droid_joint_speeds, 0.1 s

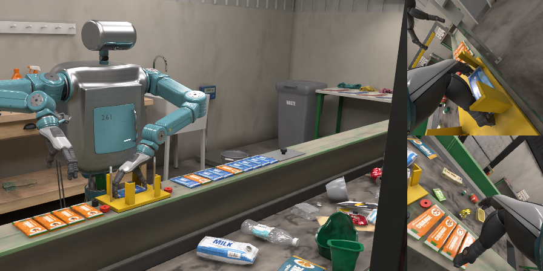R joints 69 90 -66 126 -119 61 -138, 432 -407 154, 2 -9 -100, 100 0 2, 96, tips 15 -26 114, 21 120 115, 4 120 116. L joints 84 4 -103 84 81 -36 -10, 413 -138 23, 9 -3 -100, 0 100 -3, 96, tips 15 19 118, 22 -111 121, 4 -111 123. Torso joints 355. Base. Camera 1644 -1040 593, -68 70 -23, 71 70 3

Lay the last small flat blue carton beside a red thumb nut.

[0.00, 0.00, 0.00, 0.00, 0.00, 0.00, 0.00, 0.00, 0.000, 0.000, 0.000, 0.000, 0.000, 0.000, 0.000, 0.000, 0.000, 0.02, 0.00, 0.00, 0.05, -0.04, -0.01, 0.07, 0.00, 0.000, 0.000, 0.000, 0.000, 0.000, 0.000, 0.000, 0.000, 0.000, 0.000, 0.000, 0.000, 0.00]
